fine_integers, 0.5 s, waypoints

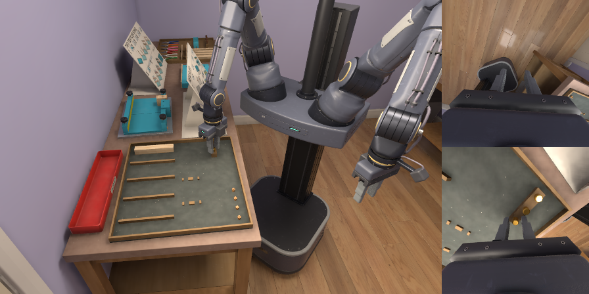R 392 -157 43, 0 0 -100, -100 -2 0, 26. L 378 371 141, 0 0 -100, 91 -42 0, 39. Base. Camera 1025 400 713, -61 -50 -62, -64 77 0
39217,-15704,4269,-22438,21940,57,2557,37784,37135,14058,26431,16962,42,3924,0,0,0

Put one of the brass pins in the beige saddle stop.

39230,-15724,4282,-22436,21922,47,861,37754,37152,14067,26417,16991,51,3925,-3,1,5
